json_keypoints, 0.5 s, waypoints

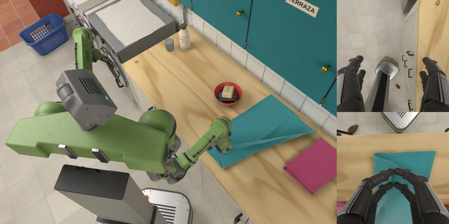R 285 -421 98, 4 -6 -100, 71 71 -2, 0, tips 18 -5 148, 18 11 148, -18 9 148, -18 -8 148. L 605 314 314, 0 0 -100, 60 -80 0, 126, tips 18 74 147, 18 -74 147, -18 -74 147, -18 74 147. Camera -333 -422 1395, 52 21 -83, 18 -97 -14
{"right": {"points": [280.9, -413.4, 217.7, 278.0, -427.8, 98.1, 292.4, -413.5, 97.8], "thumb": [18.2, -5.0, 147.8], "index": [18.4, 11.4, 147.8], "middle": [-18.4, 9.3, 148.4], "ring": [-18.4, -7.6, 148.3]}, "left": {"points": [605.1, 314.7, 433.8, 649.0, 256.2, 313.8, 561.0, 372.8, 313.7], "thumb": [18.4, 74.0, 146.6], "index": [18.4, -74.1, 146.5], "middle": [-18.4, -74.1, 146.5], "ring": [-18.4, 74.1, 146.5]}}

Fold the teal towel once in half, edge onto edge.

{"right": {"points": [328.4, -349.8, 181.4, 320.7, -356.8, 61.4, 335.1, -341.9, 61.4], "thumb": [18.1, 5.4, 143.0], "index": [18.4, -3.3, 141.7], "middle": [-18.4, -7.5, 141.5], "ring": [-18.4, 7.6, 141.5]}, "left": {"points": [604.6, 315.2, 433.7, 648.2, 256.1, 313.9, 561.2, 373.5, 313.5]}}
